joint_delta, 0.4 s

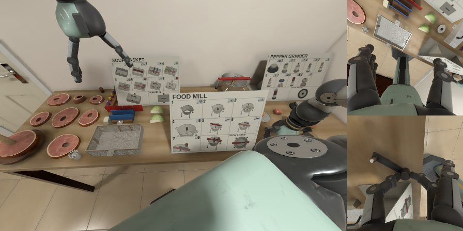R joints 48 134 -79 130 -55 8 -64, 147 -570 53, 1 0 -100, -91 42 -1, 16, tips 0 -18 144, 23 86 142, 0 16 146, -23 81 144. L joints 147 -6 -126 68 -83 67 -122, 519 -1 394, 0 0 -100, 0 -100 0, 126, tips 0 76 145, 23 -74 147, 0 -74 147, -23 -74 147. Torso joints 709. Base. Camera 121 -38 572, 57 -29 -77, -45 -89 0

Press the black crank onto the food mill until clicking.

R495522535506481530503485t500525487i500502498m500462477r500498501 L500499499499500501499500 B500500500
